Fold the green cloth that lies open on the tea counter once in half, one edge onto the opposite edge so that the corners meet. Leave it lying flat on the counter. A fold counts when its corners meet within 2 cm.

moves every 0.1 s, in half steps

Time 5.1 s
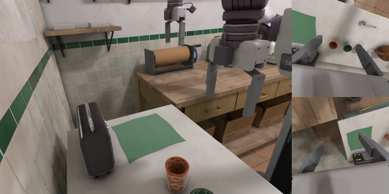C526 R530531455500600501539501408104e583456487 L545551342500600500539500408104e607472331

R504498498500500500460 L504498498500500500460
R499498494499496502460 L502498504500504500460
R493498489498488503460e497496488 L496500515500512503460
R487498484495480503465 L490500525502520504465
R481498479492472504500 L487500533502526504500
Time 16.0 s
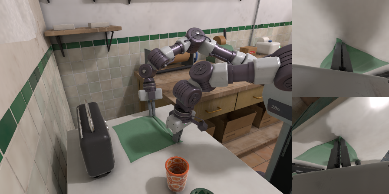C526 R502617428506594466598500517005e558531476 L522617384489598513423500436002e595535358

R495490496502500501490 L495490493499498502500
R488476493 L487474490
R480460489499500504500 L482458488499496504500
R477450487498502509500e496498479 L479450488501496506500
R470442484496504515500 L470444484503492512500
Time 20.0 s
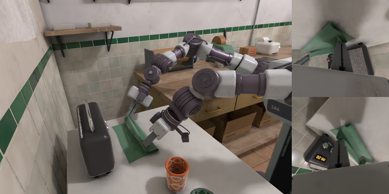C526 R470607413446570453580559496002e558538485 L489607369438578508457475413002e594541343

R473524486 L474524484
R479518488 L480518487
R486512492 L486512489
R491506495 L493506492
hold
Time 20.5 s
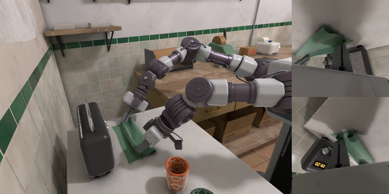C526 R465612411446570453580560496002e555542479 L484612367438578508457475413002e591548347

L502498497
R503496500
hold
hold
R501496498500500500528 L504498495500500500528
R498494499500500500533 L501494496500500500533
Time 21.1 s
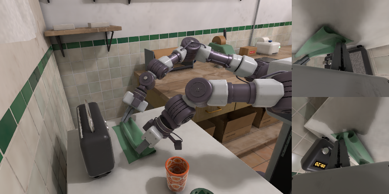C526 R465612411446570453580560496005e555542479 L484612366438578508457474413005e591548348

R497490495 L498490496
R495488493500500500533 L497488498500500500534
R495484493 L495486496
R494480495499500502521 L497482495500500500521
R497472498 L501474496e498502519
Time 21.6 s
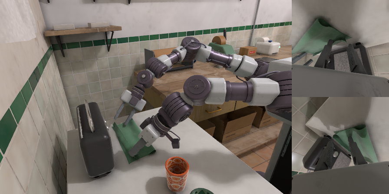C526 R463609410446570453580560496047e554542477 L482609365438578508457475413047e590550352

R500470497 L504472498e500494516
R502476497 L506478499e500498510
Le498506509
L504498498
hold
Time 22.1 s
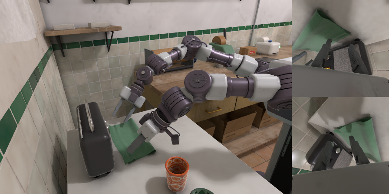C526 R462605409446569453580560496050e555540476 L481605365438578508457475413050e591547353

hold
hold
R506478499502502501530 L510480497502500501530
R509458502 L512460497
R519440505500500500500 L522442497
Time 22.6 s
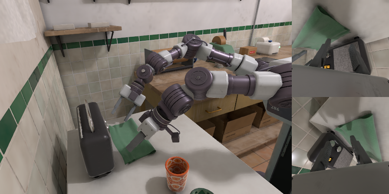C526 R462601409445569453580560496059e556537476 L482601365438578508457475413058e591545352

R529434508e514474514 L532436498
R538434513e518474522 L542434495
R543440514 L551442494
R541452512 L549454493
R535466510 L539466495
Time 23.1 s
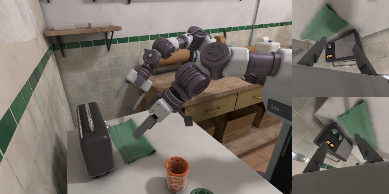C526 R471586413445569453580560495080e562529484 L492586364437577508457475413080e599530343

R522482507 L524482499498500499500
hold
L503500500500500500500
hold
hold
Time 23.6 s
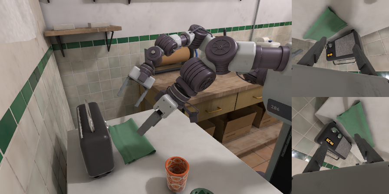C526 R474584414445569453580560496080e564528486 L494584364437578508457474413080e600527341

hold
hold
R503496500
hold
R504496498
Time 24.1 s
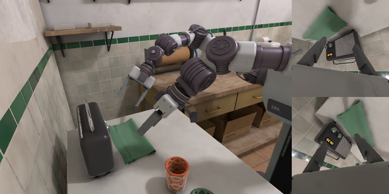C526 R474584414445569453580560496080e564528486 L494584364437578508457474413080e600527341

hold
hold
hold
hold
hold
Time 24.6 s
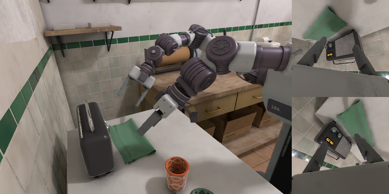C526 R474584414445569453580560496080e564528486 L494584364437578508457474413080e600527341

done
